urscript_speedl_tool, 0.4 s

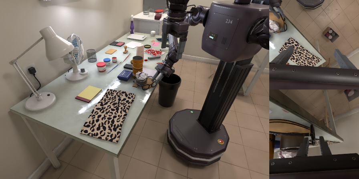R 145 582 869, -61 64 -47, 59 -4 -81, 28. L 158 254 615, 0 100 0, 37 0 -93, 110. Camera 631, 0 60 80, 100 -1 0

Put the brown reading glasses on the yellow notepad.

speedl(in_tool([0.020, 0.000, 0.042, 0.00, 0.00, 0.00]), a=5) # right
rq_move(190) # right
speedl(in_tool([0.000, 0.000, 0.000, 0.00, 0.00, 0.00]), a=5) # left
rq_move(0) # left
